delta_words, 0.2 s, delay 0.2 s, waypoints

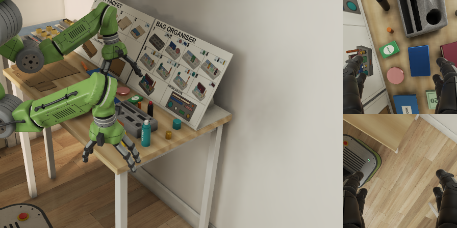R -128 784 989, 7 99 15, 96 -3 -27, 126, tips 18 -74 147, 18 74 147, -18 74 147, -18 -74 147. L -150 782 1485, 23 97 -8, -88 17 -43, 126, tips 18 74 147, 18 -74 147, -18 -74 147, -18 74 147. Base. Camera 878, 3 53 85, 100 -6 0

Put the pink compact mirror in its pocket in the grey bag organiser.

R right 0 ccw 1 L down 1 cw 1 B500500500
